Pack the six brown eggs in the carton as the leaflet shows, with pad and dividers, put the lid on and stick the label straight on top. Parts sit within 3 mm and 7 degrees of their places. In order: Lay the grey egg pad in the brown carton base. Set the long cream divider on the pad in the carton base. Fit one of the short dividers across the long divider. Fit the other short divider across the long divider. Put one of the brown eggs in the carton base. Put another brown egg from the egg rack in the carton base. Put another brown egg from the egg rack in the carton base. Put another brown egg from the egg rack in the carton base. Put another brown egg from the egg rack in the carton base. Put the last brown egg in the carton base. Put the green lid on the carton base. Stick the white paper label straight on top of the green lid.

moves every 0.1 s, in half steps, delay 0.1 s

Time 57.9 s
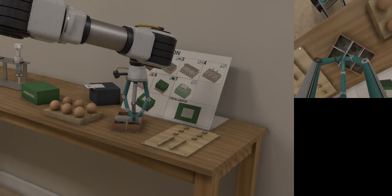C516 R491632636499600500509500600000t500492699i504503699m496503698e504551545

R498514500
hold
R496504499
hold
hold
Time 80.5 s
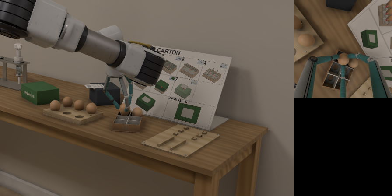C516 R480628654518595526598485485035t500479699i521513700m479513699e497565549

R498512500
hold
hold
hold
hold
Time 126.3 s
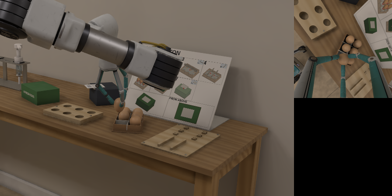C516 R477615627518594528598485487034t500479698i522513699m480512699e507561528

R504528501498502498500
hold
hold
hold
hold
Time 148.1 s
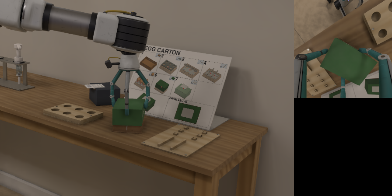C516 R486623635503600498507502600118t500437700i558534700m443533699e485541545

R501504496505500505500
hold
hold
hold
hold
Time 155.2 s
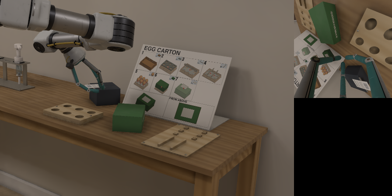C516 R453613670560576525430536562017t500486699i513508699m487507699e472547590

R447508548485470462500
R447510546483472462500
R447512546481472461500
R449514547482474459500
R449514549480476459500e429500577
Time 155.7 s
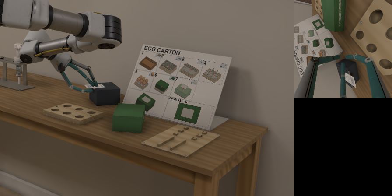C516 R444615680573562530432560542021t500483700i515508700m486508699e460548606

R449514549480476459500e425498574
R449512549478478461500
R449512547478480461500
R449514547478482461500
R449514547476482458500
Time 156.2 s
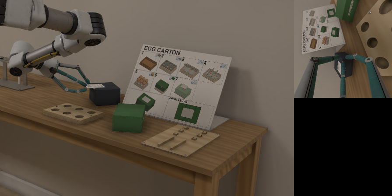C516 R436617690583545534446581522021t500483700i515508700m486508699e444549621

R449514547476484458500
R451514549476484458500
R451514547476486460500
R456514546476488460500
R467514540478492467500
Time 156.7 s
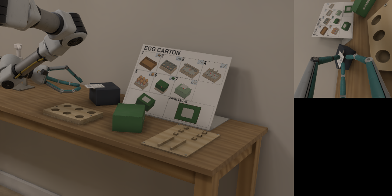C516 R427619700589527537470595503021t500483700i515508700m486508699e425553630

R481512533485494474500
R497510524491496486500
R509510516
R511508508
hold
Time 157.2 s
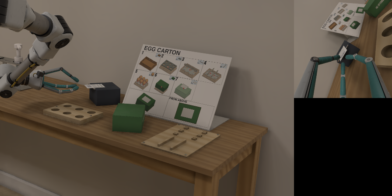C516 R425621705591517537484598493021t500483700i515508700m486508699e418555632

hold
hold
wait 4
R505498503
R515502505
R529504510e506496499
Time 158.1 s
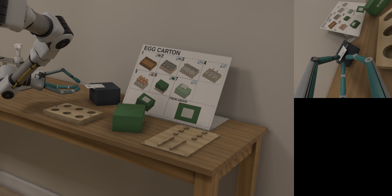C516 R426622706591518538484598493021t500483700i515508700m486508699e418555632

R536506514
R538504516
R536504514
R530504512
R527502510e511510494
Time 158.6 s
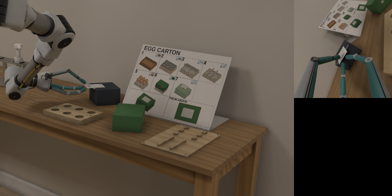C516 R433623709591518538484598493021t500483700i515508700m486508699e420555631

R517500508e509512494
R507500504e505510495
hold
hold
hold
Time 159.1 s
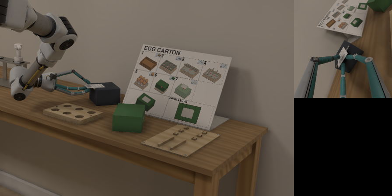C516 R436624710591518538484598493021t500483700i515508700m486508699e422556630

Rt500503500i497499500m502499500
Rt500505500i495498500m504498500
Rt500505500i495497500
Rt500505500i495497500m504498500
Rt500505500i495497500m504498500
Rt500505500i495497500m504498500
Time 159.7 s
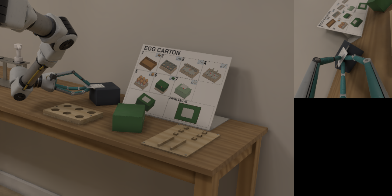C516 R436624710591518538484598493009t500489700i509505700m490506699e422556630

Rt500505500i495497500m504498500
Rt500502500i495497500m504498501
Rt500500499m504497500
Rt500500499m504497500
Rt500507498i492495496m506496497
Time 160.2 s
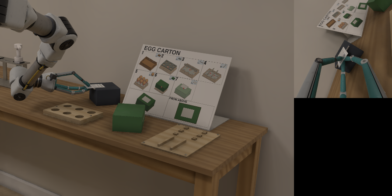C516 R436624710591518538484598493001t500492700i505503701m494503700e422556630

Rt500513496i486492493m512493494
Rt500517494i480489490m517490491
Ri481489490
hold
hold
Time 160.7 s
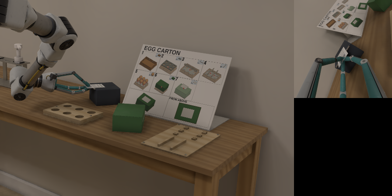C516 R436624710591518538484598493000t500494699i504502700m495503699e422556630

R496490499
R493480496
R476470489495496503500
R455462480492492507500
R433458468487488512500
R426456462483484513500
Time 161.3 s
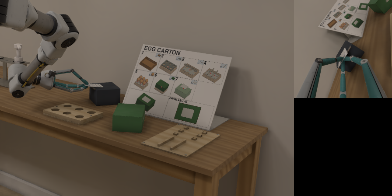C516 R433620708590521540482598490000t500494699i503503700m495503699e425551631

R434458454480480516500
R450458445480476516500e558440487
R477458436480474518500
R502462429478470518500
R526462424478466518500
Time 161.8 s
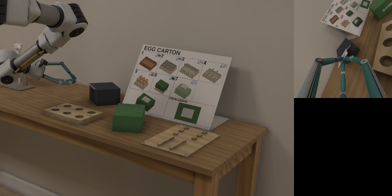C516 R422613699579536549474593474000t500494699i503503700m495503699e437539627

R541464419478462518500
R550468416480460518500
R552474415482458517500e639434374
R552478415484456517500e638466347
R552484417489454516500e638496316
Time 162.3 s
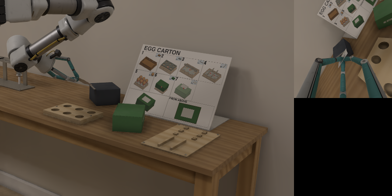C516 R430609685559552561472585455000t500494699i503503700m495503699e463526607

R552488419491454514500e629522290
R551490421496452511500e614532266
R551494423498450510500e589540251
R550498425502450509500e562544239
R550502425505450507500e534542237
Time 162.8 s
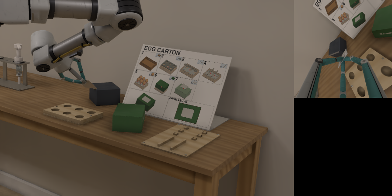C516 R438608671535560572480580443000t500494699i503503700m495503699e482529574

R548502426507452506500e510534247
R542502437509458504500e492518292
R533502450507466504500e484506341
R519500469e486502401
R510500484e491500445
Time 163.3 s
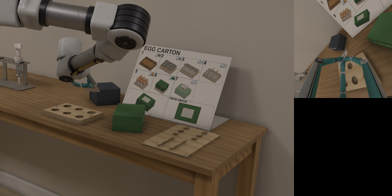C516 R446609658508558581495581442000t500494699i503503700m495503699e485535527

R501498494502496500500
R498498500502498500500
hold
R498498500
hold
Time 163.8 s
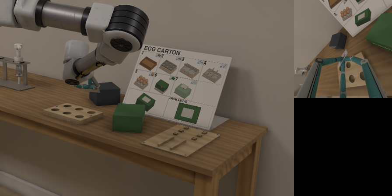C516 R446609657505557582496582443000t500494699i503503700m495503699e484535525

hold
B500493500
B500481500
B500466500
B499455500
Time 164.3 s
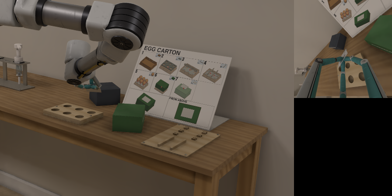C516 R449608655506557582497582443000t500494699i503503700m495503699e487535523

B499446501
B499443501
B500444500
B500449500
B499457500
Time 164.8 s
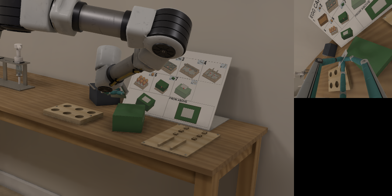C516 R479609639505557582496582443000t500494699i503503700m495503699e515535506

B499468500
B500481500
hold
hold
hold
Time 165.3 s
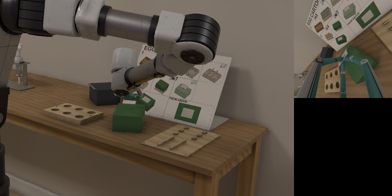C516 R485609635505557582496582443000t500494699i503503700m495503699e523536504

hold
hold
hold
hold
hold
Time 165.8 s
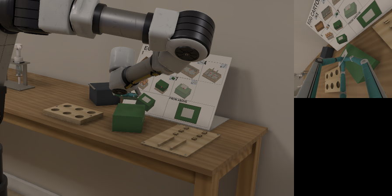C516 R485609635505557582496582443000t500494699i503503700m495503699e523535502

hold
hold
hold
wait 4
R498496498
hold
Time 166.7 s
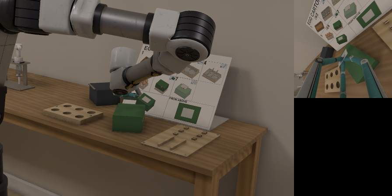C516 R486609635505557582496582443000t500494699i503503700m495503699e523535502

hold
R498498500
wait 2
R498506500
R498516498
R498526498
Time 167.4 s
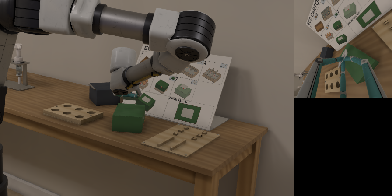C516 R486610635505557582496582443000t500494699i503503700m495503699e523536502

R498530498
R498528500
R498522500
R496520497
R497516495
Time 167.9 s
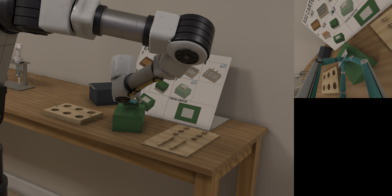C516 R486615634505557582496582443000t500494699i503503700m495503699e523538504

R495514493
R498514491
R498514491
R498514491
R497514493
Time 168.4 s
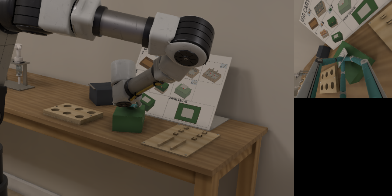C516 R486618633505557582496582443000t500494699i503503700m495503699e523539504

R497514493
R497512493
R497512493
R497508495
hold
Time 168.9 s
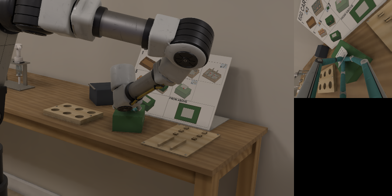C516 R486621632505557582496582443000t500494699i503503700m495503699e523540503

hold
hold
Rt500511496i486492493m512493494
Rt500504499i495497498m504498498
Rt500499500i501500500m499500500
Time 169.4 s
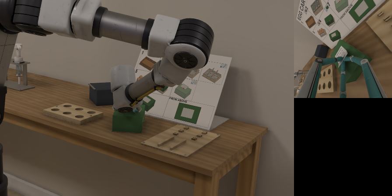C516 R486622632505557582496582443000t500494699i503503700m495503699e523540503

Ri501500500m499500500
Rt500498500i502501500m499500500
Rt500498500i502501500m498501500
Rt500494500i507504500m496502500
Ri508504500m496502500
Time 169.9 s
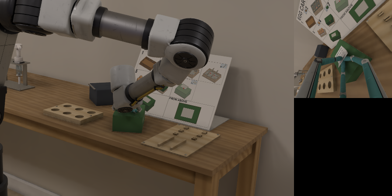C516 R486622632505557582496582443005t500490700i505504700m492505700e523540504

Rt500497500i509504500
R498498500500502500500i507502500
hold
hold
hold
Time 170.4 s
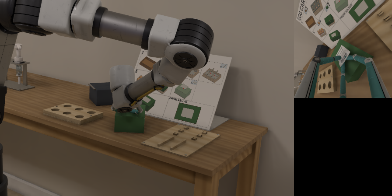C516 R486622632505557582496582443014t500487699i512508699m489506700e523540504

R498496489
R497492477i503500501
R497486467i503500501
R494478468i500500501
R494470489i497499500
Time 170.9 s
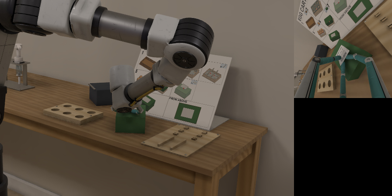C516 R486621628506557582496582443016t500487699i515508700m489506700e522539499

R496468518
R499476555
R501488582i498500500
R503500593
R502506588
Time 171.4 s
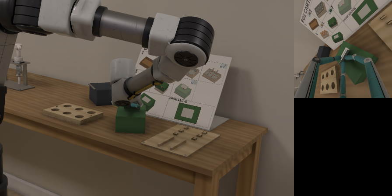C516 R486617638505557582496582443013t500487699i511507700m489506700e524540507

R500512567
R498516547
R499520524
R498522512
R497516504i501498500
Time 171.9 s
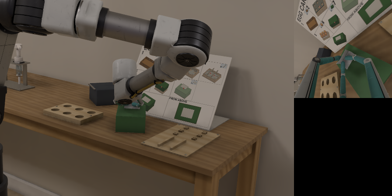C516 R487621647506557582496582443012t500487700i511506700m489506700e524542517

Ri501500500
hold
R498502500m499502500
Ri501502500m499503500
hold
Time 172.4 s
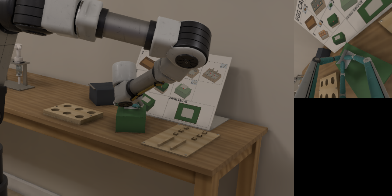C516 R487622647506557582496582443012t500487700i511504699m489504699e524543518

Rt500501500i501503501m499504501
R498498491i501504501
R495498483
R496498471i501504501m499505501
R494500460
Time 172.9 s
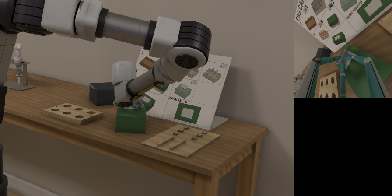C516 R487622645506557582496582443012t500487700i511505699m489505699e524543516

R496500452i501504501m499505501
R494500450i501503501
R494500450i500502501
R494500450
R493500454
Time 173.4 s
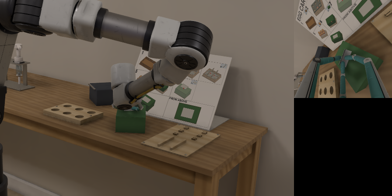C516 R486622637506557582496582443013t500487700i511506700m489506699e523542507

R494500460i500501500
R495500473m499504502
Ri500499500
R498500491
hold
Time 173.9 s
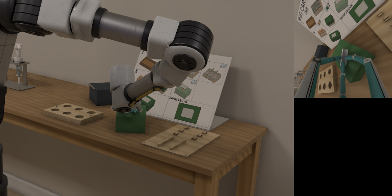C516 R486622632506557582496582443012t500487700i511506700m489505700e523541503

Rm500505501
hold
Rt500503500i496498499m504501500
Rt500505500i494497500m506498500
Rt500505500
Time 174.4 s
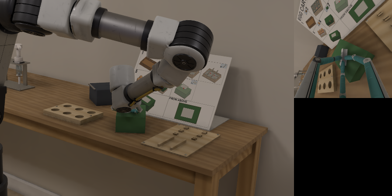C516 R486622631505557582496582443007t500490700i508505700m491504700e522541502

Rt500505500i495497500m507498499
Rt500502500i496497500m507498499
Rt500505498i493496497m510497496
Rt500510495i487492493m516493493
Rt500514494i483490491m519490491
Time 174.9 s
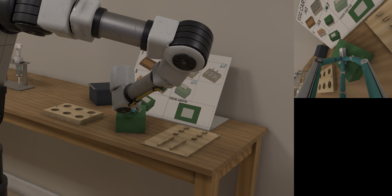C516 R486622631506557582496582443000t500493699i504503700m495502699e522541502

Ri483490491
hold
hold
R496490499
R496482499
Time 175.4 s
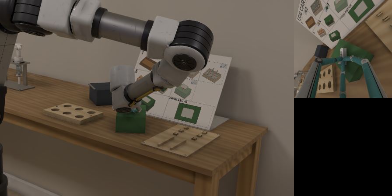C516 R486622631506557582496582443000t500494699i504503699m496502699e522541502

R496474499
R496470499
R496468499
R498466500
R498468500
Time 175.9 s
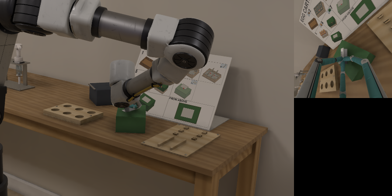C516 R486617631506557582496582443000t500494699i504503699m495502699e522539501

R498472500
R498478502
hold
hold
hold
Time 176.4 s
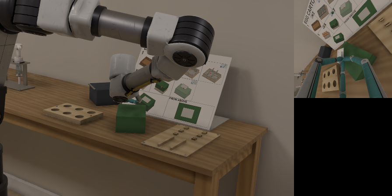C516 R486613631506557582496582443000t500494699i504503699m495502699e522538499

hold
R496490499502500498500
R496482497506500499500
R496474497508500500500
R496470497511500498500
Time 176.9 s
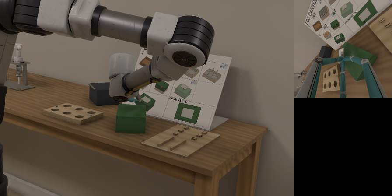C516 R486611631506555583496583445000t500494699i504503699m495502699e522538498

R498468498513500499500
R496466499513498499500
R496468499513498499500
R496470499511500498500
R498478500508500500500
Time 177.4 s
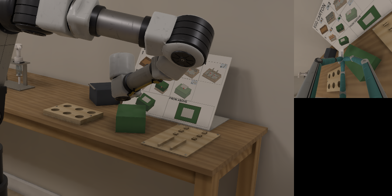C516 R486605631506549587497587451000t500494699i504503699m495502699e521538495

hold
hold
hold
hold
hold
hold
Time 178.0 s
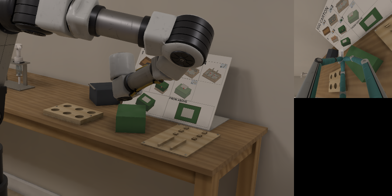C516 R486604631506547588497588453000t500494699i504503699m495502699e521537494

hold
R496500501495506503500
R495502503492512507500
R493508505485520511500
R491514506481530514500
R491518506476536516500
R489520506474540515500
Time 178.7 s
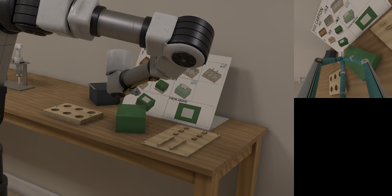C516 R486606632512554583486584448000t500494699i504503699m495502699e523539501

R489520506476542516500
R489520506477542514500
R489520506479542512500e507510593
R489520504484538509500e502508590
R491518504489530506500e500508569
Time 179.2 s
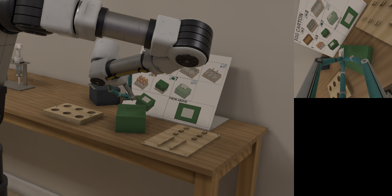C516 R485611632527567569462573443000t500494699i504503699m495502699e524542520

R494518501491520502500
R496516499496512501500
R498516500
R498514498496502501500
R498512498492500500500
